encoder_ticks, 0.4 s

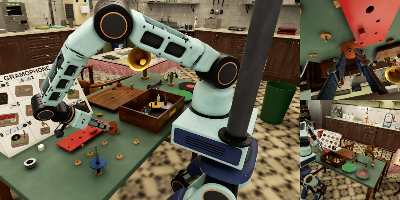R joints -52 61 -18 87 -20 73 -34, 432 134 61, -8 -78 -62, 99 -10 0, 26. Torso joints 355. Base. Camera -115 661 530, 46 -78 -42, -85 -52 3
1454,2740,1841,3037,1821,2880,1664,26,355,0,0,2048

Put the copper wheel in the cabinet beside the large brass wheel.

1459,2748,1839,3042,1819,2875,1664,26,355,0,0,2048
